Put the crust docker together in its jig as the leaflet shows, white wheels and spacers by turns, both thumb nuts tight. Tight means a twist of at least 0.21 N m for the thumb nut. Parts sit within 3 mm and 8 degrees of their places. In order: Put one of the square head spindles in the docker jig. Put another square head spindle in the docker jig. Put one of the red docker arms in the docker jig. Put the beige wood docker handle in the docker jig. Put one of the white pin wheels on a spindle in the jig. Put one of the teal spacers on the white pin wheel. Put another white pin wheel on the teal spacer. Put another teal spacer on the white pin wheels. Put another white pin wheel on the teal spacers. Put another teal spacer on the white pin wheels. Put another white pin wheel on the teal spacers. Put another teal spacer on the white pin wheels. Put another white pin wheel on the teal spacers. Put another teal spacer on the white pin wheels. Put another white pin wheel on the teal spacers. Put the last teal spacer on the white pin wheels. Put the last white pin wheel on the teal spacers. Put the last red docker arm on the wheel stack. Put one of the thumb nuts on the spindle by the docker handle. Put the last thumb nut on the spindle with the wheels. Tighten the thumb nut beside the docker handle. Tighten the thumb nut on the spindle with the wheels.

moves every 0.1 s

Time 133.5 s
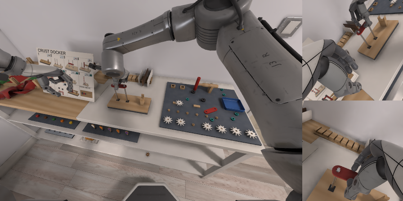C545 R454598374475596507520498598010t517533622i519570624m507548568r489547560e540515330 L399584346501600500439501421030t515472635i526426636m507426635r489456571e353521248 E500546

R501506499t499508498
R501505499t499508498
R502505499t499508498
R501506499t499508497
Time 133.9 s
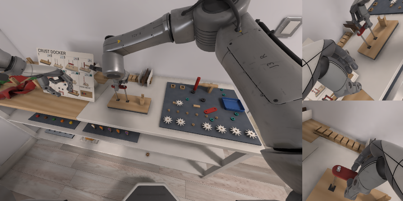C545 R453600375474596508520498598010t517533622i519570623m507548568r489547560e540516331 L399584346501600500439501421030t515472635i526426636m507426635r489456571e353521248 E500546

R501506499t499508497
Rt499508498
Rt499508498
Rt499508498 L501498499
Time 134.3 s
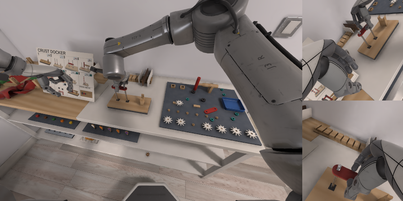C546 R454602374475596507520498598010t517533622i519569623m507548568r489547560e540517330 L399584346501600500439500421030t515472635i526426636m507426635r489456571e353520248 E500546

Rt499508497
Rt499508497
Rt499508497
Rt499504499i500496499
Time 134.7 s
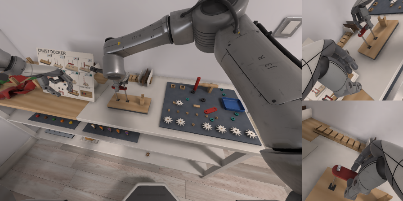C545 R454602374475596507520498598010t517533622i519569623m507548568r489547560e540516331 L399584346501600500439501421030t515472635i526426636m507426635r489456571e353520248 E500546

Rt500500501i500499500
Rt500499500i500501500
Rt500499500
Rt500498500i500502500
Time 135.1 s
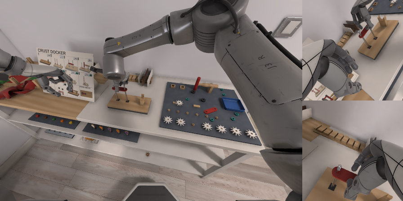C545 R454602374475596507520498598011t517532622i518570623m507548568r489547560e540516331 L399584346501600500439500421030t515472635i526426636m507426635r489456571e353520248 E500546

Rt499495500i499504500m500499505r500498504
Rt499492500i499507500m500498507r500497507
Rt498490500i498510500m500499509r500497508
Ri499507500m500500507r500499506
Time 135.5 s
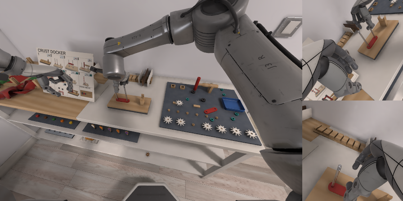C545 R454602374475596507520498598021t515525623i517577624m507546575r489544566e540516331 L399584346501600500439501421030t515472635i526426636m507426635r489456571e353520248 E500546

Rm500501505r500499504
Rr500500503
hold
Rm500500501r500500501
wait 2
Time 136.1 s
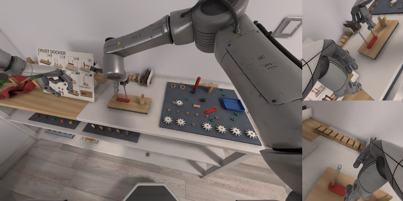C545 R454602374475596507520498598027t515521623i517581624m507547580r489543571e540516331 L399584346501600500439501421030t515472635i526426636m507426635r489456571e353520248 E500546

R501494499
R501488499
R501479498
R503472498
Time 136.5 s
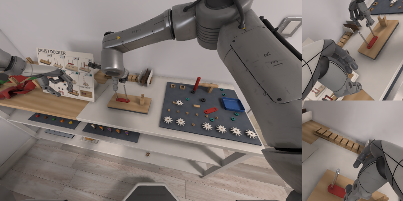C545 R454596374474596507520498598027t515521623i517581624m507547580r489543571e541514330 L399584346501600500439500421030t515472635i526426636m507426635r489456571e353520248 E500546

R509465500
R519463503e519480494
R534473507499500499500
R546486509499500497500
